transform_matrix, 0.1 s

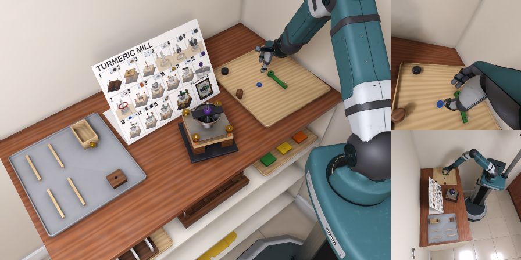R 69 -626 117, 20 -7 -98, -30 -95 1, 38, tips 15 20 124, 24 73 125, 6 74 126. Base. Camera 485 351 1029, -10 -61 -78, -99 17 -1
matrix: 0.932 -0.300 0.205 0.069 -0.292 -0.954 -0.071 -0.626 0.217 0.006 -0.976 0.117; gripper: 0.038; thumb: 0.015 0.020 0.124; index: 0.024 0.073 0.125; middle: 0.006 0.074 0.126
base: 0.000 0.000 0.000

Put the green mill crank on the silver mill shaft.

matrix: 0.899 -0.378 0.223 0.037 -0.365 -0.926 -0.096 -0.649 0.242 0.005 -0.970 0.097; thumb: 0.015 0.021 0.124
